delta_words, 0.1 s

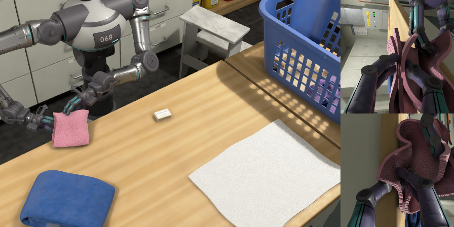R -312 1074 978, 96 13 -26, 13 -99 -3, 0, tips 0 -6 97, 8 3 98, -8 6 98. L -283 1017 996, -61 15 -78, 9 99 12, 4, tips 0 12 98, 8 -3 98, -8 -3 97. Camera 1076, 4 71 70, 100 -5 0

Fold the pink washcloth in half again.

R right 2 up 6 away 2 tipaway 0t500519489i500485492m500484492 L left 2 down 4 away 2 close 4t500478488i500517491m500514492
